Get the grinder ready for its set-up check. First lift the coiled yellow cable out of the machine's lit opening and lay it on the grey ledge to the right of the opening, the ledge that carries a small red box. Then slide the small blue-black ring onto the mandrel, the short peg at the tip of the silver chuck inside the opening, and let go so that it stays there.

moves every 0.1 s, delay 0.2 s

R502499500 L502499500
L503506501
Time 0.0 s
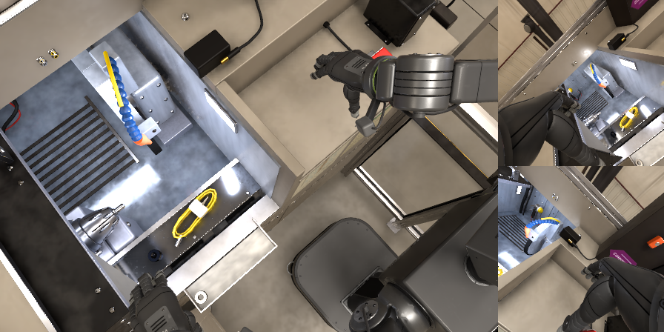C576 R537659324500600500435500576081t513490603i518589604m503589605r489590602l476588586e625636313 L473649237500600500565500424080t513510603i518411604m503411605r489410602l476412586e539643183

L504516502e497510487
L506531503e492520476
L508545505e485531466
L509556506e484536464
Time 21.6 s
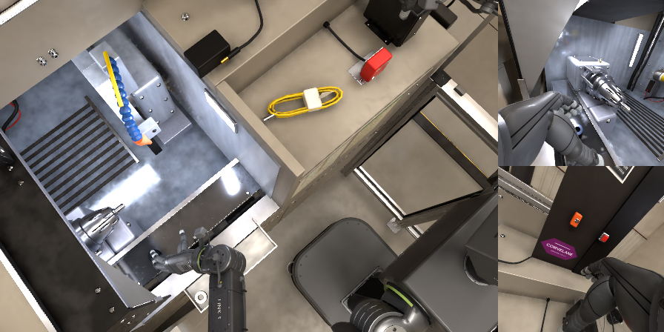C576 R560641364481597511473484595081t513490603i518589604m503589605r489590602l476588586e642636320 L446760264457571556579500561075t513505604i517417605m503417605r490416602l476417588e496706183

Le499502503
hold
hold
hold
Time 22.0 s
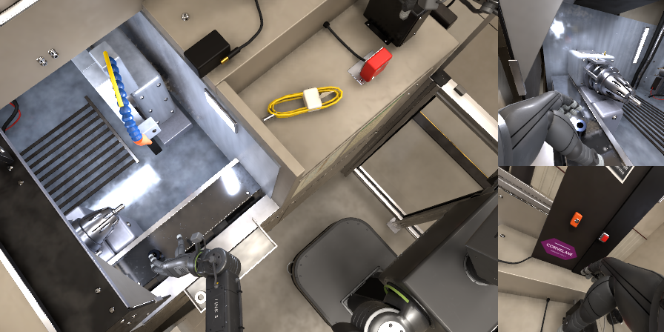C576 R560641364481597511473483595081t513490603i518589604m503589605r489590602l476588586e642636320 L443767262456571556579500562075t513505604i517417605m503417605r490416602l476417588e495708185

hold
Ll500501501
Lt500501500i501498500m501499500r500506500l500502501
Lt500503500i502496500m501497500r500530493l502516504
Lt500505499i502495499m502495500r501547474l505541495
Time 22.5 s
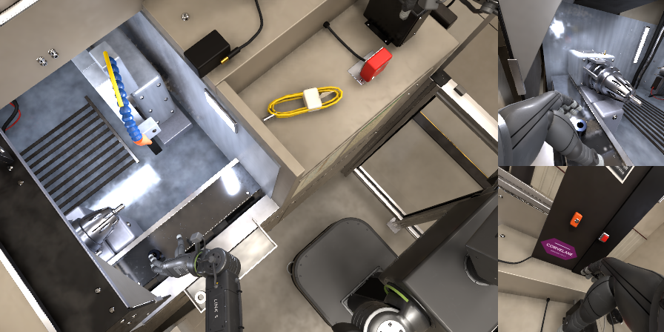C576 R560641364481597511473484595081t513490603i518589604m503589605r489590602l476588586e642636320 L443768262456571556579500562076t513505604i518416605m503417606r490417602l476417589e495708185

Lt500504499m501495500r502540461l506548473
Lr502520462l503531460
Lr501504478l501509468
Ll500500487
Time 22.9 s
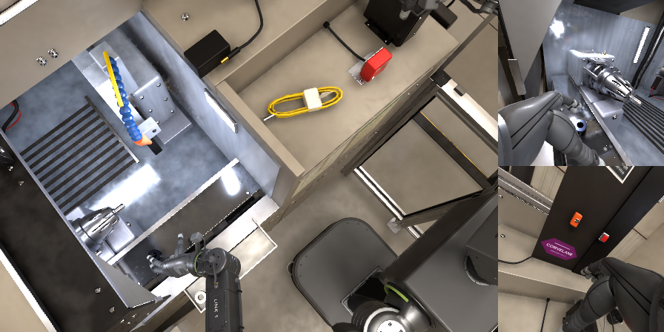C576 R560641364481597511473484595081t513490603i518589604m503589605r489590602l476588586e642636320 L443768262456571556579500562080t513509604i519412604m505412606r491465571l482465574e495708185

Lr500500497l501499495
Lt500498501i500501501
L498502498t500490501i500509501m500505500
L491506495t500485501i500515501m500511500
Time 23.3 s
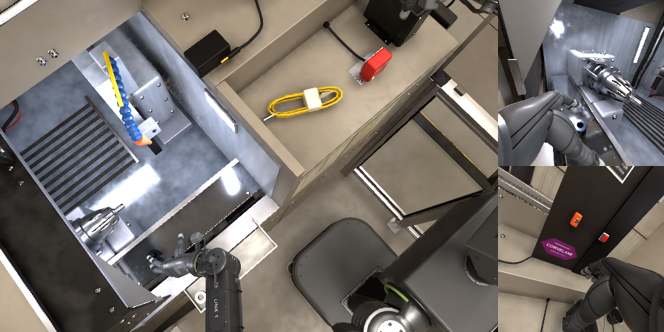C576 R560641364481597511473484595081t513490603i518589604m503589605r489590602l476588586e642636320 L443768262456571556579500562080t513510603i520411604m505411606r492466556l482467551e495708185

L484511491t500489500m500511499
L478515488t500494500i500503499m500511499
L476518487t500498499i500502500m500505500
L477520488t500502499m500501500
